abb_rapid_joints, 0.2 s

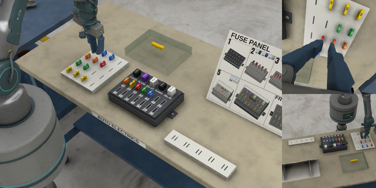R joints 0 40 110 -1 31 12, 545 3 101, -1 -1 -100, 18 98 -1, 19. Torso joints 305. Base. Camera -552 -984 1221, 59 41 -70, 50 -86 -8
MoveAbsJ [-0.5,40.2,109.7,-0.8,30.6,11.7], vmax, fine, tool0;
g_MoveTo 18.8;
Set_torso [305.0];
Set_base [0.0,0.0,0.0];

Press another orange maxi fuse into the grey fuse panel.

MoveAbsJ [-2.9,43.8,107.7,0.1,28.8,13.3], vmax, fine, tool0;
